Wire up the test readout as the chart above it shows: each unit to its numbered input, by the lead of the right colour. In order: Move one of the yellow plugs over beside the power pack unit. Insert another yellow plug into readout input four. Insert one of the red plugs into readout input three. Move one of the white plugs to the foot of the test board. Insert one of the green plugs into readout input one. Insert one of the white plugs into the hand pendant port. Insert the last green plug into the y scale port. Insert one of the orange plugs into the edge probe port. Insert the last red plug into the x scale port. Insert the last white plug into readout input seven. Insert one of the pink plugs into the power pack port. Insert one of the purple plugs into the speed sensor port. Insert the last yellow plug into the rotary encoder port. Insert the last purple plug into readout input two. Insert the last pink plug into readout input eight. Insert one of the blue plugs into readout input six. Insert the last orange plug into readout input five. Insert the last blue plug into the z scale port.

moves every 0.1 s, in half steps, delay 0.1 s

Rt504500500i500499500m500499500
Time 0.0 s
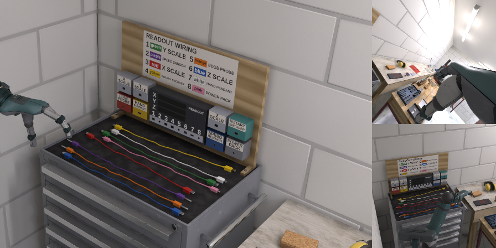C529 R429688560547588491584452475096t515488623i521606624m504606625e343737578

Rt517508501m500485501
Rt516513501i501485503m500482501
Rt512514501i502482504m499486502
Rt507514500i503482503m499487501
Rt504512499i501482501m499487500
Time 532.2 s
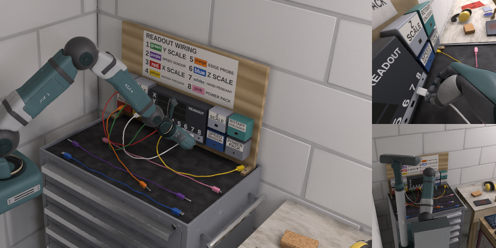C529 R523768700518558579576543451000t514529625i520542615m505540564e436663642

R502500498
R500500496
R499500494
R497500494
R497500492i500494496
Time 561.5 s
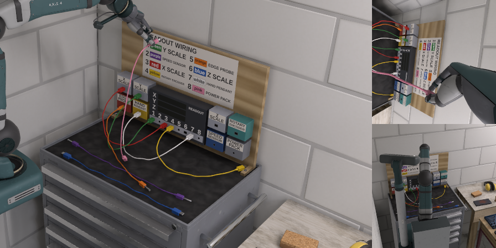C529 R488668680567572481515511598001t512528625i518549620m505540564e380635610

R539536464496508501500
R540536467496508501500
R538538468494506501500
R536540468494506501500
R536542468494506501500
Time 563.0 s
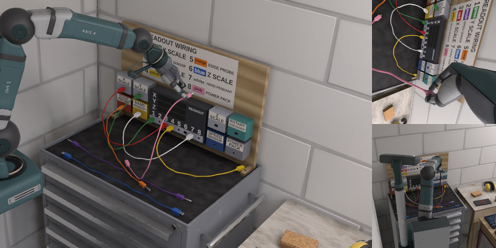C529 R518705656564566461520534592001t512528625i518549620m505540564e400637618

R539544481488494502500
R542544483488494502500
R544544487488494502500
R541538491490492503500
R525522495
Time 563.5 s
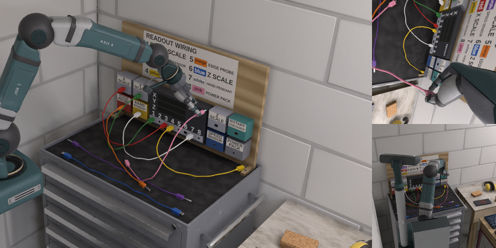C529 R528715652565564459513544589001t512528625i518549620m505540564e412642622

R508508497498498500500
hold
hold
R518518498494496501500
R536538498490490503500
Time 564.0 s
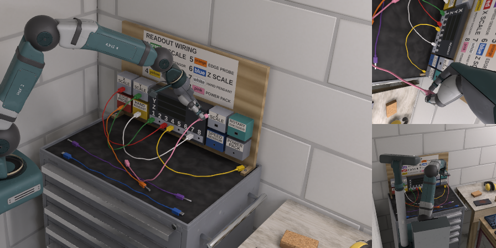C529 R530717652565563458511546588001t512528625i518549620m505540564e415643622

R542550501488488502500
R538550505488486502500
R533548510487486504500
R531550514487484504500
R532550518489484505500
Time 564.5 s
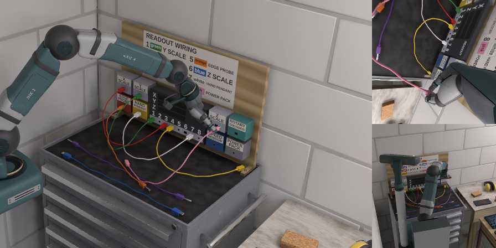C529 R541732654569561460496558582001t512528625i518549620m505540564e429652626

R532548520489484505500
R530548522489484505500
R529548524489484505500
R527548526491484505500
R525550525491486505500
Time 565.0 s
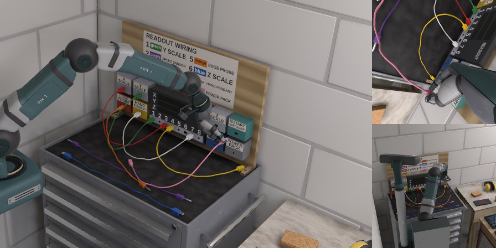C529 R549744660571561464483564575001t512528625i518549620m505540564e440663632

R519552527491486505500
R513554526491484505500
R505554527491484507500
R501554528491484507500
R502552532493486505500
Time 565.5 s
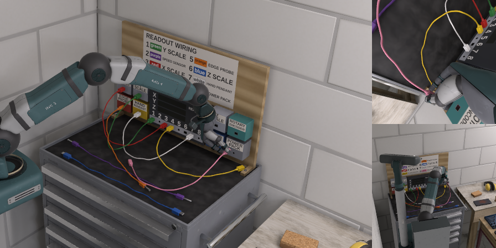C529 R552759667572562469469568566001t512528625i518549620m505540564e448675637

R506546535495490505500
R510532530498492504500
R513518524
R508506515
hold
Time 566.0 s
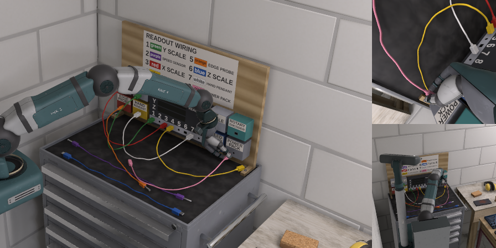C529 R554767675572564472463569562001t512528625i518549620m505540564e452685641

hold
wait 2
R502500500
R504500502500500502500
R504500502500502504500
R505500505500502504500
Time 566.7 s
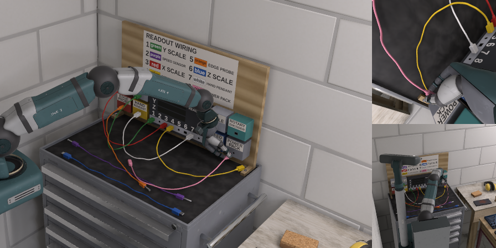C529 R555766675571564472463569562001t512528625i518549620m505540564e453687641

R505500505500502504500
R505498505500502504500
R506500503500502502500
R504500502500502502500
hold
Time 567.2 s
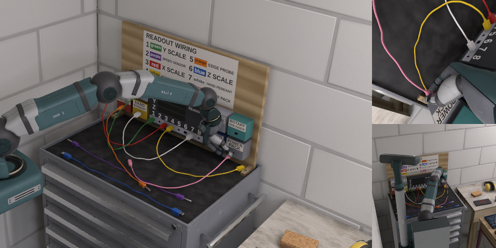C529 R556766676568566470462568563001t512528625i518549620m505540564e454691642

hold
hold
R502500502
hold
R502500502
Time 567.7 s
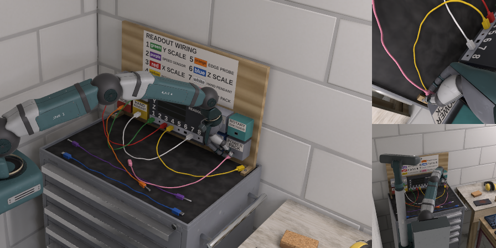C529 R556767677568567470462568563001t512528625i518549620m505540564e454692643

R502498502
R504498502
R503500504
Rt503508499i502493498
R504500502t505513497
